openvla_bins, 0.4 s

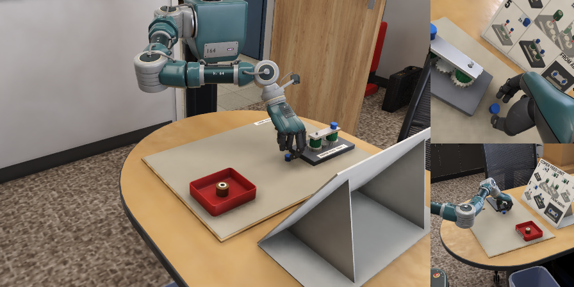R 208 20 1034, -1 87 50, 57 41 -71, 32, tips 15 23 125, 24 70 126, 6 70 125, -10 40 66, -21 39 59. Base. Camera 566, 1 -87 -49

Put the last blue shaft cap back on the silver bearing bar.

128 136 133 127 128 128 85 128 128 128 128 128 128 128 128 128 128 128 128 128 128 128 128 128 128
